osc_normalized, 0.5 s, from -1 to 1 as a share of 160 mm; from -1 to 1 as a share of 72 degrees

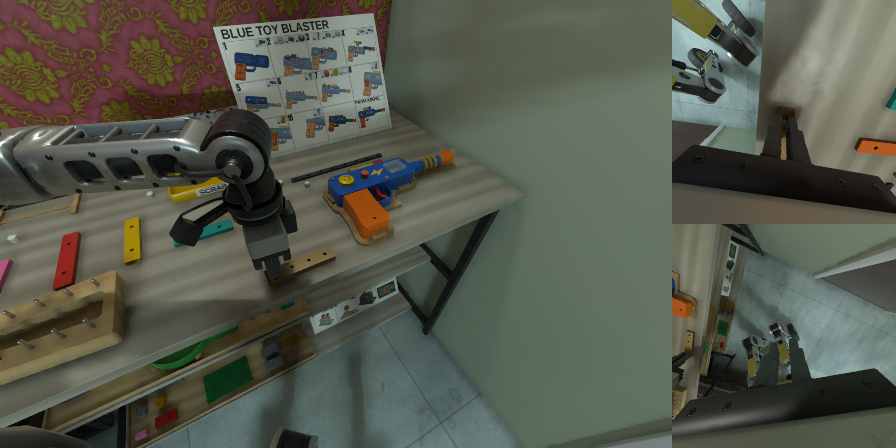R 322 -269 287, 0 0 -100, -26 -97 0, 15. L 351 169 31, 0 0 -100, 82 57 0, 8. Base. Head 12 45. Camera 120 17 385, 69 15 -71, 21 -98 0

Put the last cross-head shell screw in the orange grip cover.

[0.000, 0.000, 0.000, 0.000, 0.000, 0.000, 0.72, 0.000, 0.000, 0.076, 0.000, 0.000, 0.000, 0.90, 0.000, 0.000, 0.000, 0.000, 0.000]
